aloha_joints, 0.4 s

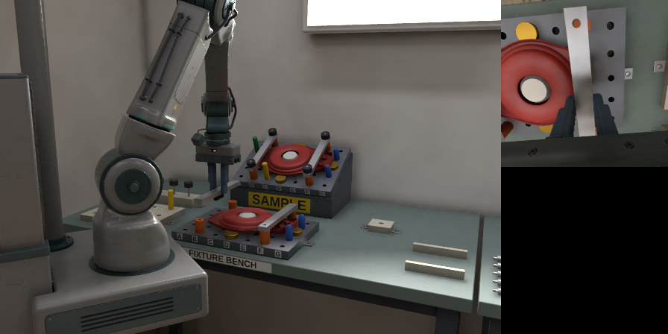R joints 4 23 53 125 -28 44 29, 353 256 116, 0 0 -100, -62 79 0, 22. Torso joints 499. Base. Camera -141 -925 455, 44 87 -22, 89 -45 0
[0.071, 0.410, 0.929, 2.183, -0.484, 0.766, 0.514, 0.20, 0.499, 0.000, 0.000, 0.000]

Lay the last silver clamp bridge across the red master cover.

[-0.033, 0.487, 0.826, 2.214, -0.591, 0.669, 0.616, 0.00, 0.499, 0.000, 0.000, 0.000]
